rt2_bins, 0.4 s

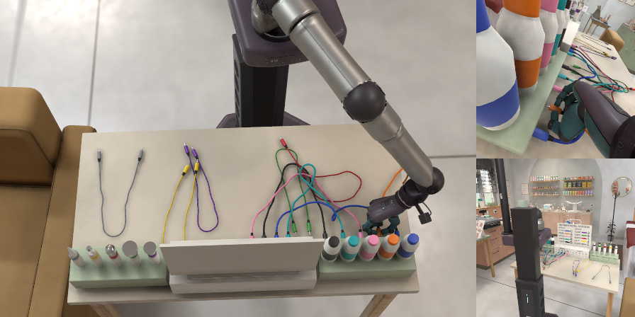R 577 189 829, 32 -6 -95, -20 -98 0, 2, tips 18 34 106, 19 57 108, 6 45 63, -10 44 56, -23 42 51. Base. Camera 1097 -319 2581, -44 8 -90, 22 98 -1

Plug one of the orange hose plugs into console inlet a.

0 131 127 128 128 128 128 254 128 128 128 129 127 127 128 128 128 128 128 128 128 128 128 128 128 128
